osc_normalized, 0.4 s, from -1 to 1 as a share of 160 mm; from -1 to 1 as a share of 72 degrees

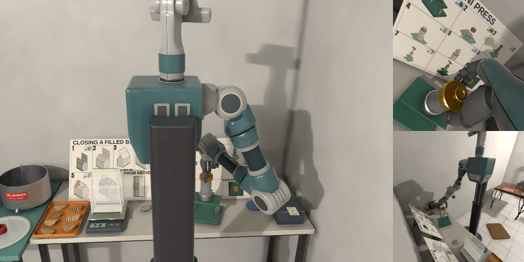R 374 -146 967, -1 -3 -100, 98 -22 0, 56, tips 15 10 125, 24 81 126, 6 80 126, -10 43 56, -22 41 51. Base. Camera -869 -5 1688, 92 -7 -38, -7 -100 2

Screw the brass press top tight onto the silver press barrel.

[0.001, 0.005, -0.002, 0.005, 0.014, 0.649, -0.39, 0.001, -0.022, 0.000, 0.000, 0.030, 0.000, -0.001, 0.045, 0.000, 0.002, -0.013, 0.028, -0.001, -0.008, 0.027, 0.000, 0.000, 0.000]
